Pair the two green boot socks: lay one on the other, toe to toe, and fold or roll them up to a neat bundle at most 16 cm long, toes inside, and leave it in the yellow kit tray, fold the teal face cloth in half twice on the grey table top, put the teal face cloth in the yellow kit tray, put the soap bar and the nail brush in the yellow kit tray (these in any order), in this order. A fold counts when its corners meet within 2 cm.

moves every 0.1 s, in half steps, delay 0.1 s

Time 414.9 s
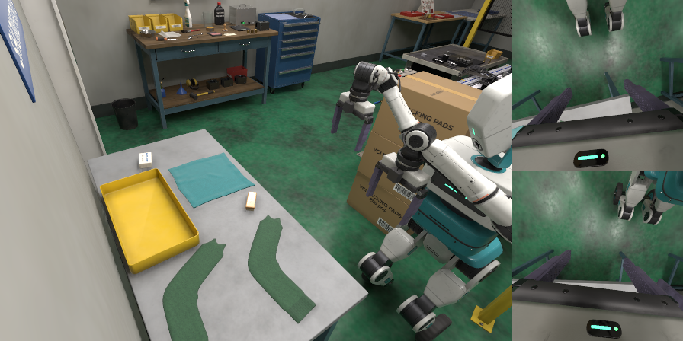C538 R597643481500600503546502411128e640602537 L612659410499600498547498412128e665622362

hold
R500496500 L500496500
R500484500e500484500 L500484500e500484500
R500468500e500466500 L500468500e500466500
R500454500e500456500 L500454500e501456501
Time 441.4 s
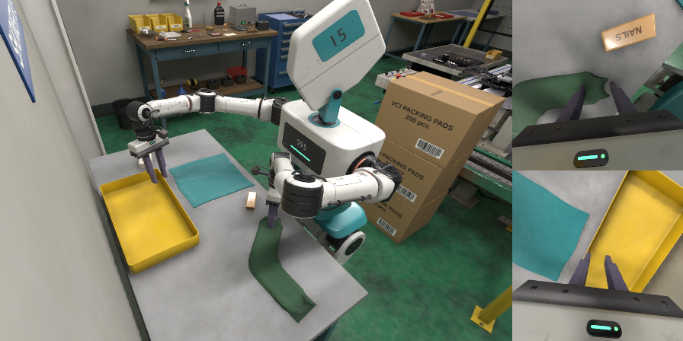C538 R419676449513599493441502419034e456626515 L525703425500600495524505597059e532609363

L496500482
L494500480500500500460
L496498479
L496500482500500500490
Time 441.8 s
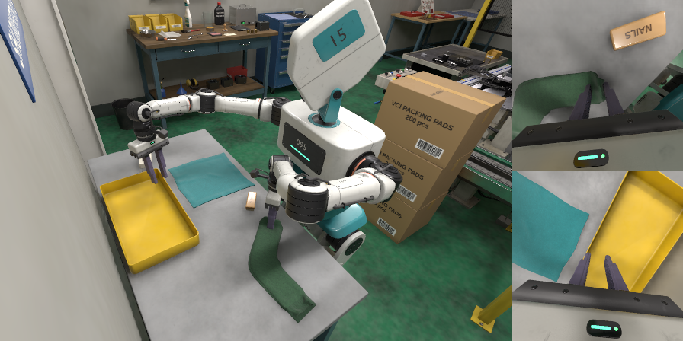C538 R419676448513599493441502419034e456626515 L524703420500600495523505597020e534609359

L496500487500500500490
L497500494500500500490
L499500499500500500490
hold
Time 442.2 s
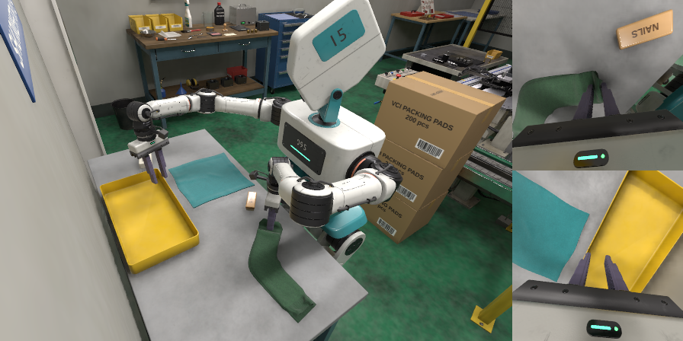C538 R419676448513599493441502419034e456626515 L523703418500600495524505597011e536609357

L500500500500500500495
L500502500500500500495
L500502500500500500495
hold
hold
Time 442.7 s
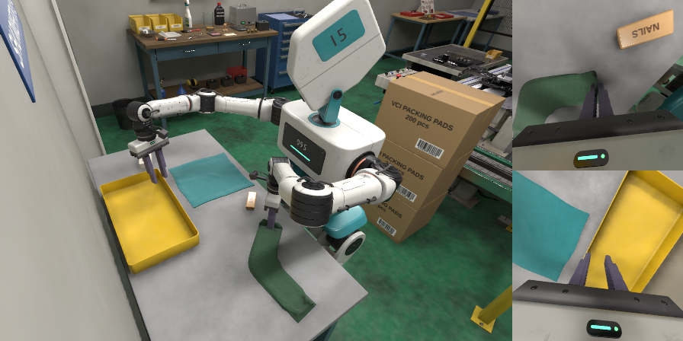C538 R419676448513599493441502419034e456626515 L523703418500600495524505597005e536609357

hold
L493466487500496500500
L489430472503492500500
L490420462506488500500
L492428455507482501500
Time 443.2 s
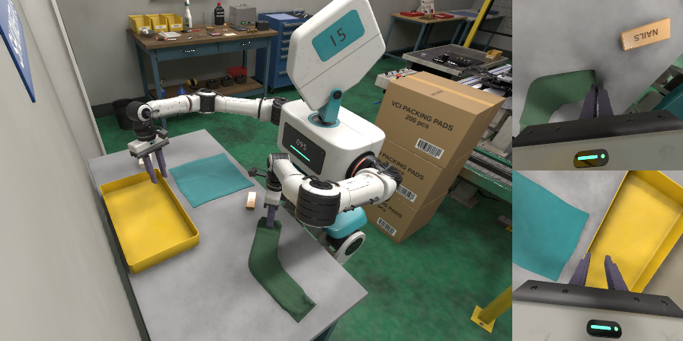C538 R419676449513599493441502419034e456626515 L522695415500600496521504598005e540605353

L495434446510478501500
L498442438510474501500e588484441
Re501494501 L499450434511472503500
L502456431513470501500
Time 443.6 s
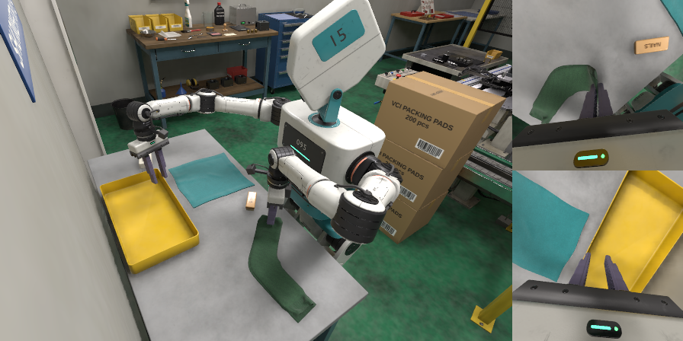C538 R419676448513599493441502419034e456626515 L521681403499600503505497600005e557600340

L505466428514468503500
L505478428514466503500
L508490428514464503500
L509500429514464503500
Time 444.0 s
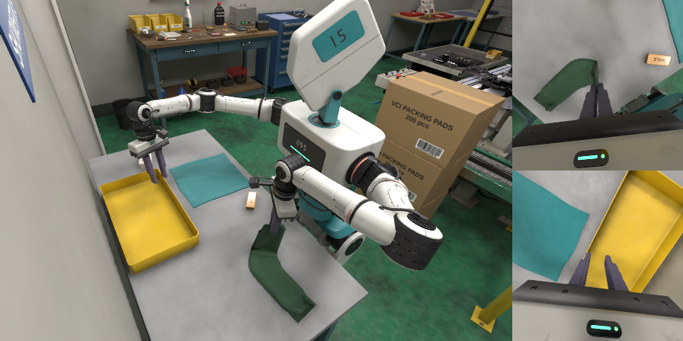C538 R420676448513599493441502419034e456626515 L523673388494599513481486597005e580604329

L510512431514466503500
L510522431513466501500e582536489
L515534435511466503500e581536496
L516546442513468504500e578542502
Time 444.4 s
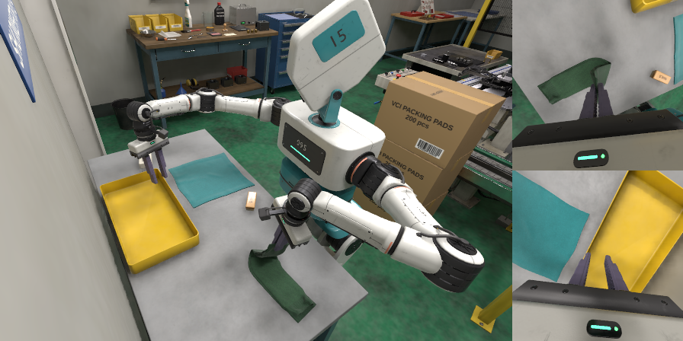C538 R420676448514599493441502419034e456625515 L526676372487597522457474587005e600613325

L517562452511472503500e566542505
L517572461508476503500e558536507
L520578475506484503500
L518576487504490501517
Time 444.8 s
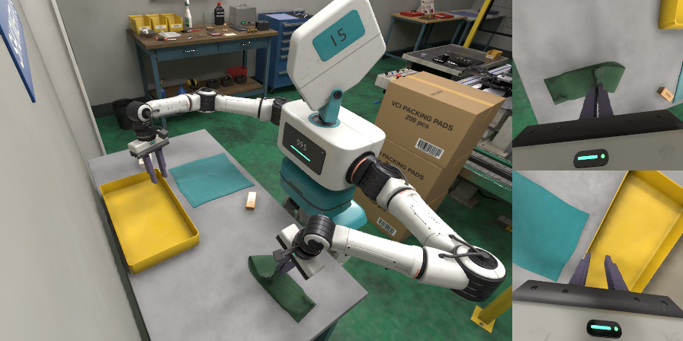C538 R419676448513599493441502419034e456625515 L531689362480594527441466573005e615622326

L511546494
L503510497500498500540
L506488494500498500540
L513484487500500500540
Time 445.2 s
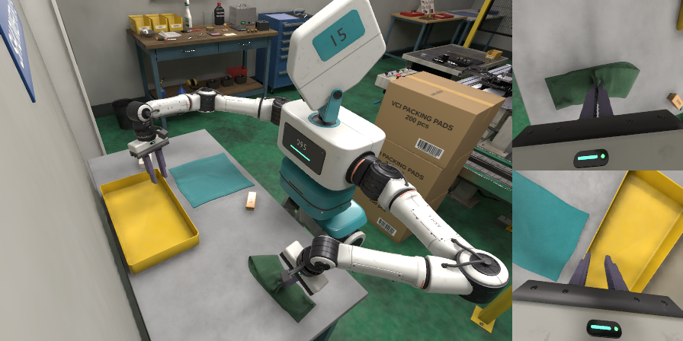C538 R419676448513599493441502419034e456625515 L534699360478593528438464569007e619625327

L519488479500500500531
L520494477
L511498486
hold
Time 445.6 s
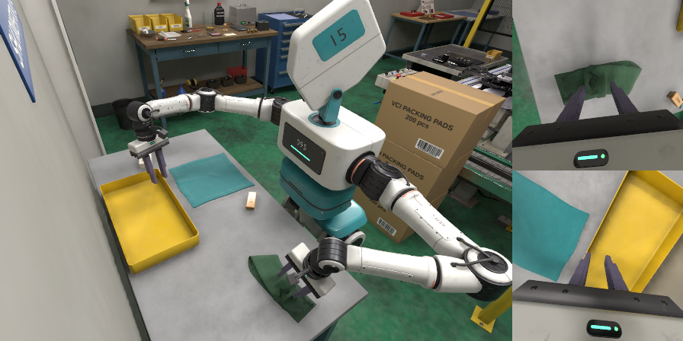C538 R419676448513599493441502419034e456625515 L537697356478593528437464569060e624626329

L500500500
hold
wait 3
L499462501
L494430506499500499490
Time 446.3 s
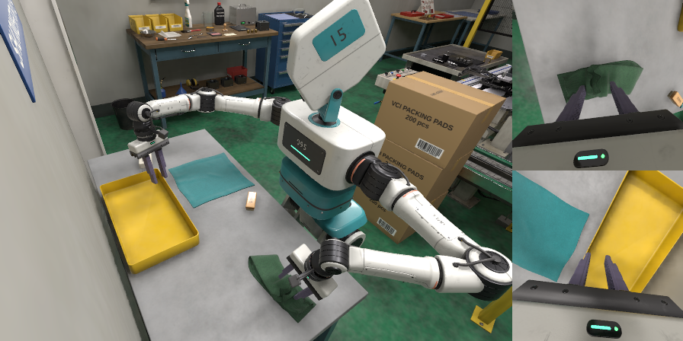C538 R419676448513599493441502419034e456625515 L538697355478593528437464569060e625626329

R500500500 L481440521490500493500
L467470538485500487500
L453494552480500483500e371450478
L447508560477500480500e346440489
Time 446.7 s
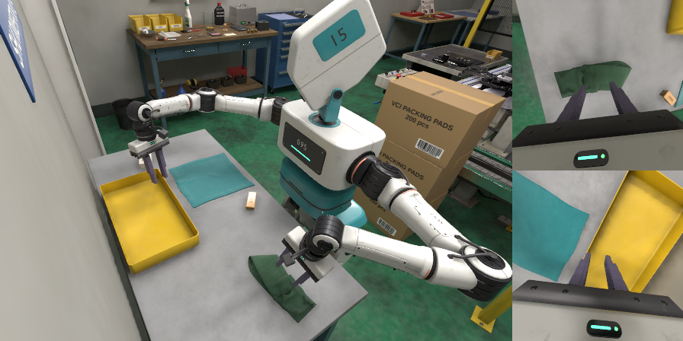C538 R420676448513599493441502419034e456625515 L534685360483596522436472571050e615621326

L444512563476500479500
L444510566477500480500
L443510568477500480500
L446510562479502481500
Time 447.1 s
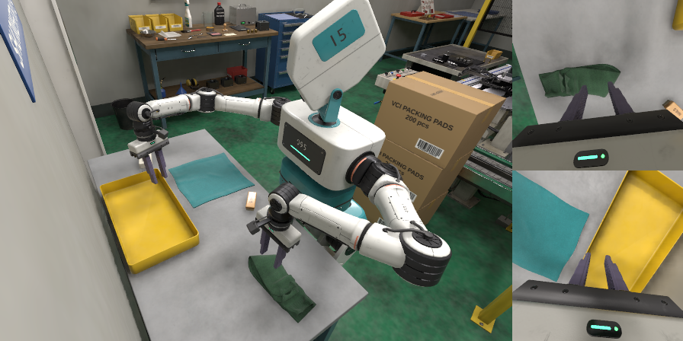C538 R419676448513599493441502419034e456625515 L522686374498600505433496574050e578609328

L466506539487502490500
L489502514
hold
hold
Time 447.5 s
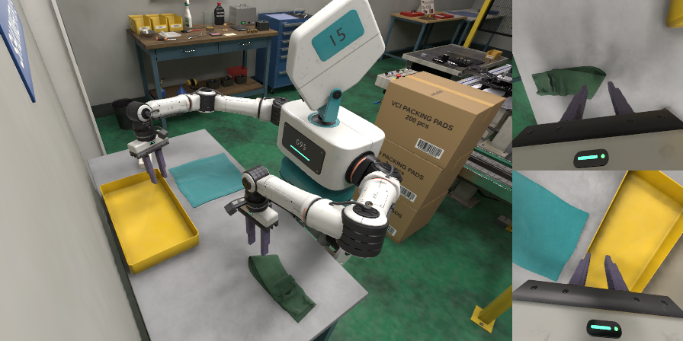C538 R419676449513599493441502419034e456625515 L514687382508600494433510574050e558606337

L500528503
L503556503e489518503
L504562504e486522503
L501550504
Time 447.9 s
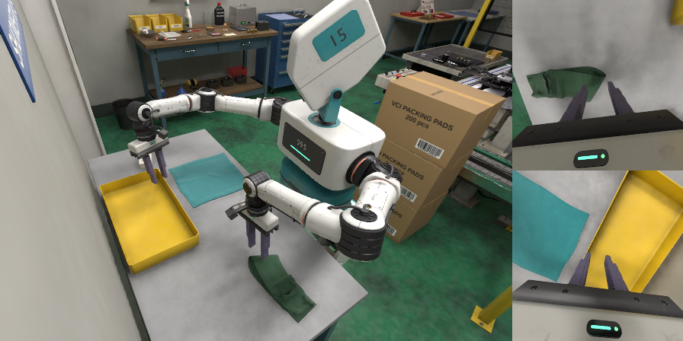C538 R419676448513599493441502419034e456625515 L514693383507600495433509574050e557609337

L500536503
L501524499
L503512497
L506504494500500500483
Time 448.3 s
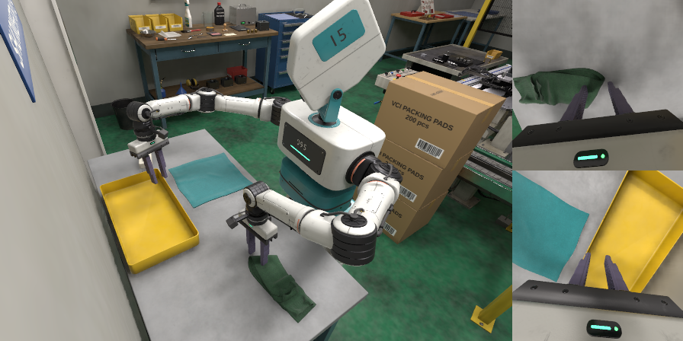C538 R419676448513599493441502419034e456625515 L515702383507600494434509574050e555613337

L506500492
L507500490500500500467
L509500489
L510500490500500500460
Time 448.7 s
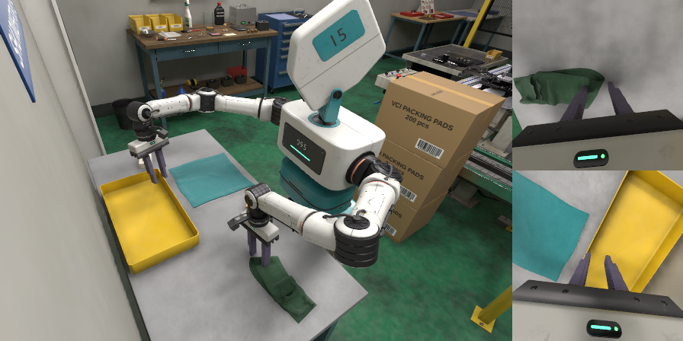C538 R419676448513599493441502419034e456625515 L516702382507600494433509574046e556613336

L506500494500500500490
L504500496500500500495
hold
L501502499
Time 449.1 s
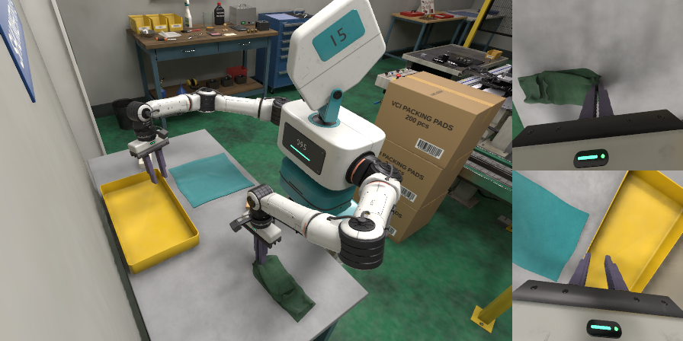C538 R419676448513599493441502419034e456625515 L517701380507600494434509574012e558613335

hold
hold
hold
hold
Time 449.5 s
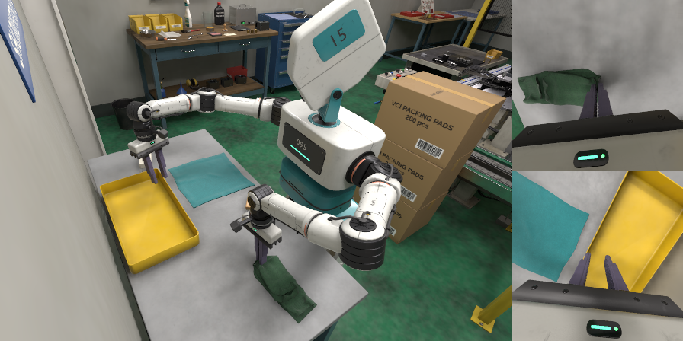C538 R419676448513599493441502419034e456625515 L517701380507600494433509574004e558613335

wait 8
L507470493
L517438483501500501500
L527432470
L534440461503500500500
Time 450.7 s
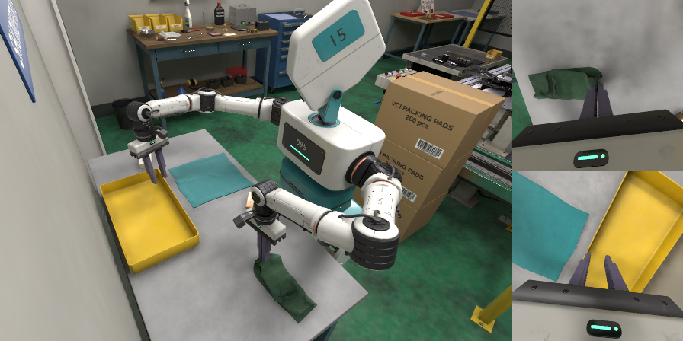C538 R419676448513599493441502419034e456625515 L520693377506600495433508574004e563610333

L538450454504500501500
L546462449
L548474447503500503500
L550484442503500503500e595512485
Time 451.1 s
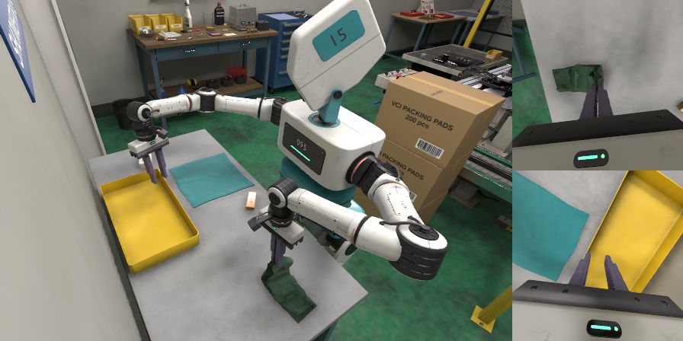C538 R419676448514599493441502419034e456625515 L529683367504600498433504574004e581607328

L551498441504500501500e595520491
L550510442504500501500
L546526447
L541542451501500501500
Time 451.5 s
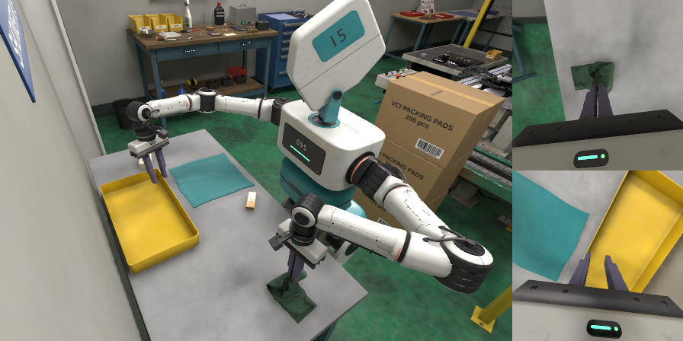C538 R419676448514599493441502419034e456626515 L540684354501600501433500574004e602613325

L533558462
L521564473500500503518
L510542487
hold
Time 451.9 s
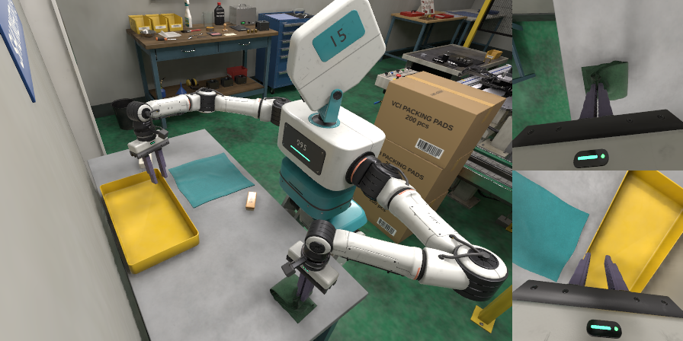C538 R419676448513599493441502419034e456626515 L546696347500600502433498574004e615621326

L500500500
hold
hold
L500500500
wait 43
L501500499500500500538
L504500493
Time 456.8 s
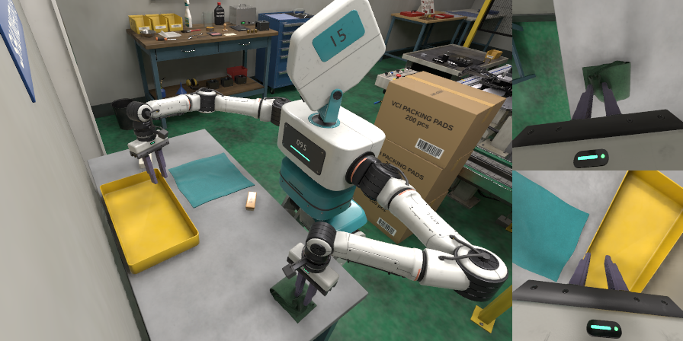C538 R419676448513599493441502419034e456626515 L546696347500600502433499574022e615621326

L509498489
L513498485
L516498482
L511498489
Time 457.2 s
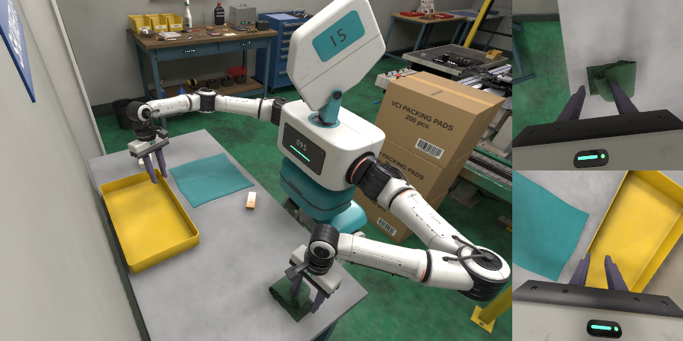C538 R419676448513599493441502419034e456626515 L548696345500600502433498574060e618622327

hold
L500500500
hold
hold
hold
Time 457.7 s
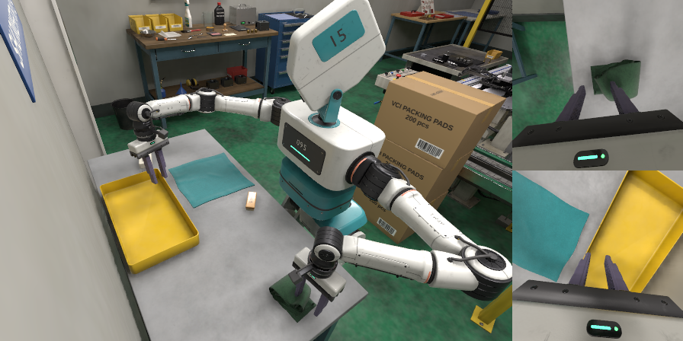C538 R419676448513599493441502419034e456626515 L550696343500600502433499574060e620623327

L499462501
L496426504
L484434518497500497500e469466494
L470462535494500491500
